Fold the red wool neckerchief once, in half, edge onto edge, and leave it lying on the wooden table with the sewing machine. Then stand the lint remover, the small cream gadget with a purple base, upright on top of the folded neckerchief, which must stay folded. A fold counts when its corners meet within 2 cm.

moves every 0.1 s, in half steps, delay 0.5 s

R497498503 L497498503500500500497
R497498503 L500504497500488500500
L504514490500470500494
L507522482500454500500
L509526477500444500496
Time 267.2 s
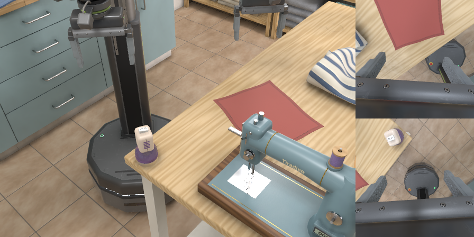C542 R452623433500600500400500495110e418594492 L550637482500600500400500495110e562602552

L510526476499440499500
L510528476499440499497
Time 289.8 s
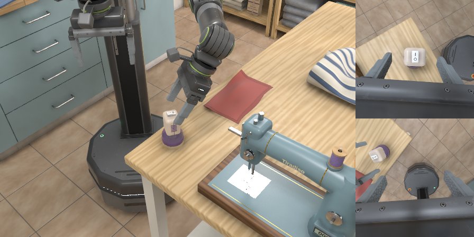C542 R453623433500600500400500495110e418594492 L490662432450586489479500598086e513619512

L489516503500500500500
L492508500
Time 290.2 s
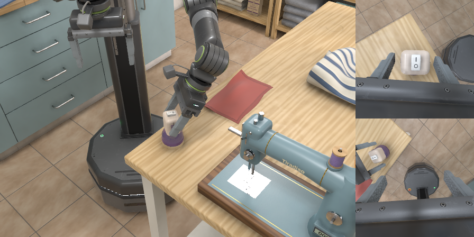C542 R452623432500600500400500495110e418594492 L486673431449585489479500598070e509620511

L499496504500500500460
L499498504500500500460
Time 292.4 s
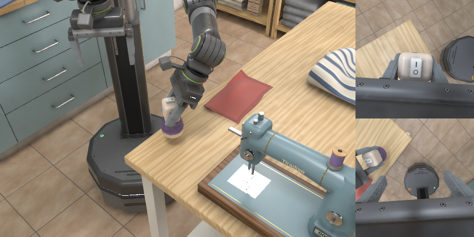C542 R452623432500600500400500495110e418594492 L486665432450586488477500597048e511620512

L563494558500466500500
L563494558500466500500
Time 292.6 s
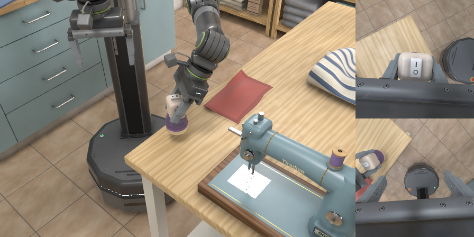C542 R452623432500600500400500495110e418594492 L491665436451586484468500595048e515623519

L563494558500466500500
L566494558500466500500
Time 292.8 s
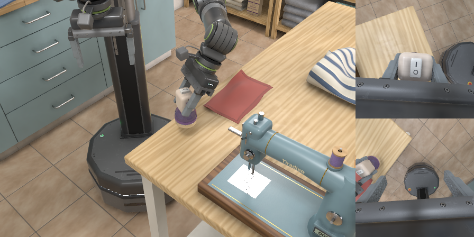C542 R453623433500600500400500495110e418594492 L499665442453586477457500590048e520626528

L568494560500466500500
L566494561500466500500
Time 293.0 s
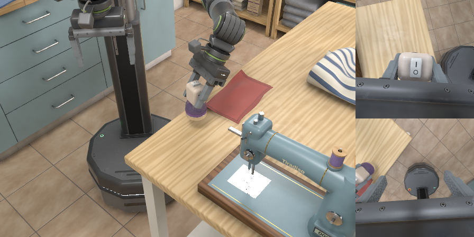C542 R453623433500600500400500495110e418594492 L506664449457586471445500583048e527627538

L565494560500466500500
L563496558500468500500
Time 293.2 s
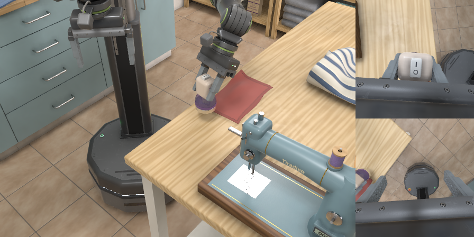C542 R452623432500600500400500495110e418594492 L513664455461586466434500575048e533627547

L556504551500472500500
L545516543499476499500
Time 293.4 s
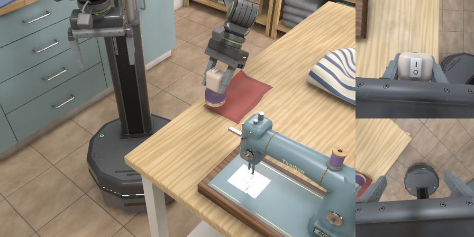C542 R452623432500600500400500495110e418594492 L521663462466586461425500566048e539624556

L525532526500486497500
L508544511
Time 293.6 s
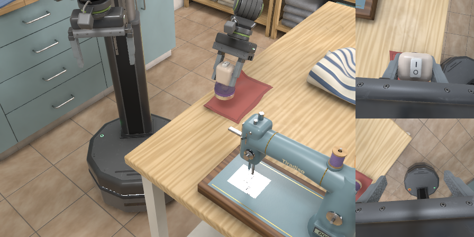C542 R453623433500600500400500495110e418594492 L529663468471586457417500555048e546620565

L497540503500500500500
L496530501
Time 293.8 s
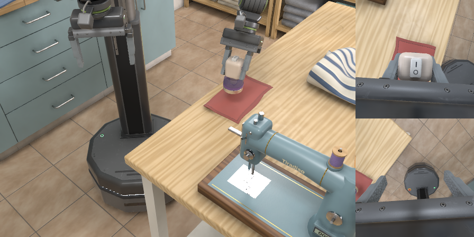C542 R452623433500600500400500495110e418594492 L536663474476586454411499545048e550616573

L499520501
L499514504
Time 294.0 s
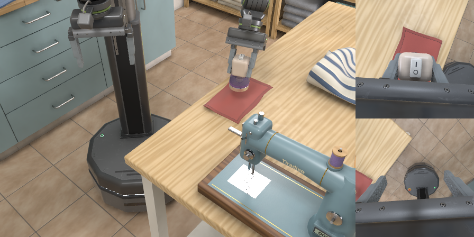C542 R453623433500600500400500495110e418594492 L539667477480586452408500540048e550615576

L499506504
hold
